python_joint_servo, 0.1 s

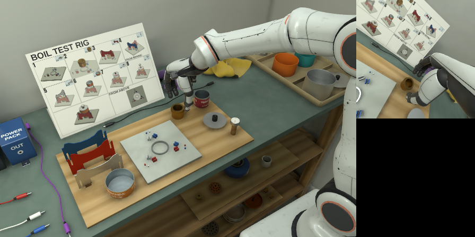R joints -9 10 111 -16 26 6, 656 100 952, -1 -1 -100, 100 6 -1, 70, tips 22 20 176, 34 111 178, 9 112 178, -14 57 94, -30 56 85. Torso joints 463. Base. Camera -64 503 1629, 64 -35 -68, -49 -87 0
arm.servo_j([-0.153, 0.175, 1.942, -0.278, 0.462, 0.107])
arm.gripper.move(0.070)
arm.move_thumb(0.022, 0.020, 0.176)
arm.move_index(0.034, 0.111, 0.178)
arm.move_middle(0.009, 0.112, 0.178)
arm.move_ring(-0.014, 0.057, 0.094)
arm.move_little(-0.030, 0.056, 0.085)
torso.move(0.463)
base.move(0.000, 0.000, 0.000)

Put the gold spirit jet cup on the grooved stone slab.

arm.servo_j([-0.161, 0.195, 1.943, -0.285, 0.425, 0.143])
arm.gripper.move(0.071)
arm.move_thumb(0.021, 0.020, 0.177)
arm.move_index(0.034, 0.113, 0.178)
arm.move_ring(-0.014, 0.057, 0.095)
